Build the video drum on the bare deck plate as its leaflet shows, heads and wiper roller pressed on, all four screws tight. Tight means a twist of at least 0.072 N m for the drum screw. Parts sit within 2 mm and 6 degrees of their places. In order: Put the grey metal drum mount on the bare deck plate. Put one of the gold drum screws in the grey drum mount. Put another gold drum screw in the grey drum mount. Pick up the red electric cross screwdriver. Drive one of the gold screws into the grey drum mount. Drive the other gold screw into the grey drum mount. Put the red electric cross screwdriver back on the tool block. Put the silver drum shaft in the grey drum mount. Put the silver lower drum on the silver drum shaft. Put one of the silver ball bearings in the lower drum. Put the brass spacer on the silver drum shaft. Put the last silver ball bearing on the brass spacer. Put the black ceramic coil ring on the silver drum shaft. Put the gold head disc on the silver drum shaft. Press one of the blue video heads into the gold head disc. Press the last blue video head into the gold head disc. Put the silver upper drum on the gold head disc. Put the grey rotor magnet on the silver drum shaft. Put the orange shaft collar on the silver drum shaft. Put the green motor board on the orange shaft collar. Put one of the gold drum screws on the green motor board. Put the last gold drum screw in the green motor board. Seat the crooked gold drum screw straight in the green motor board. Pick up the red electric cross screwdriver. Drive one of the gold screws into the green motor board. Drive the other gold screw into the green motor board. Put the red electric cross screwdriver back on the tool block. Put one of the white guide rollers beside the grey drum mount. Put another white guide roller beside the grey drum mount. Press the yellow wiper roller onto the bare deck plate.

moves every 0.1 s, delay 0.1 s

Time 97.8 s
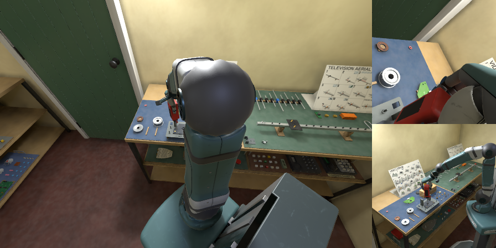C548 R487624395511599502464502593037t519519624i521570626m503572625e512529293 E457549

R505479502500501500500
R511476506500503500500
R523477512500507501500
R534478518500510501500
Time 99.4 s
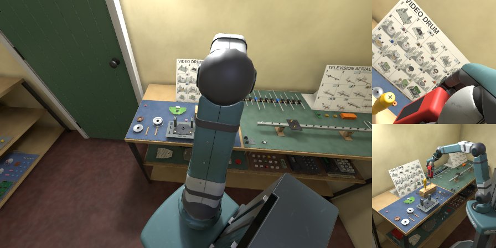C548 R546609426505600497517502598037t520519624i521570626m503572625e521535316 E457549

R524510510501505500500
R514510505
R506507502
hold
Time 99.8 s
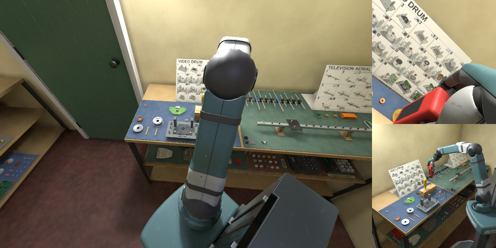C548 R553614430505600498522501598037t520519624i521570626m503572625e523537320 E457549

hold
hold
hold
hold
R500497500
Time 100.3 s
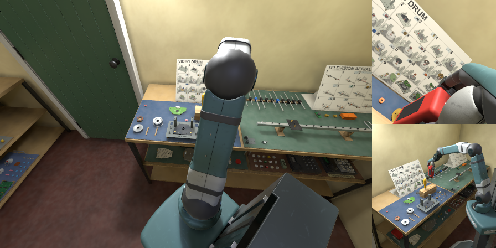C548 R553614430505600498522501598037t520519624i521570626m503572625e524537320 E457549

R499496500
hold
hold
hold
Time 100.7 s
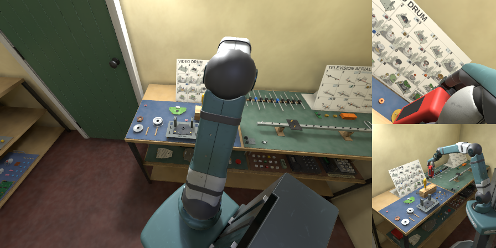C548 R553613430505600498522501598037t520519624i521570626m503572625e523537320 E457549

R499502500
R499506501
R500507501
R500507501499500500500
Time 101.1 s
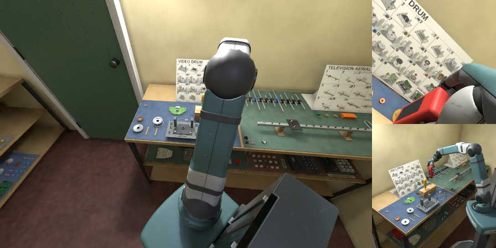C548 R553615430505600498522501598037t520519624i521570626m503572625e524537321 E457549

R499506500
R499507500
R500507500
R500507500
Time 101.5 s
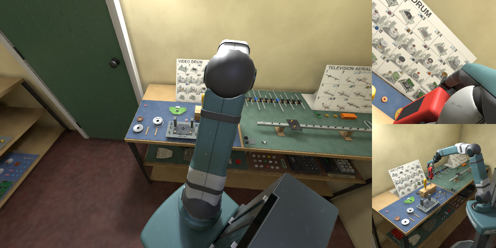C548 R553619430505600497521502598037t520519624i521570626m503572625e524538322 E457549

R500507500
R500509499
R500512499
R500515500
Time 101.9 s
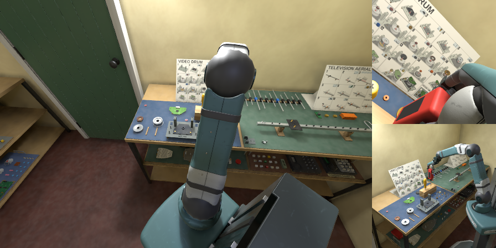C548 R553623430505600497521502598037t520519624i521570626m503572625e524538324 E457549

R500517500
R500517500
R500515499
R499512499
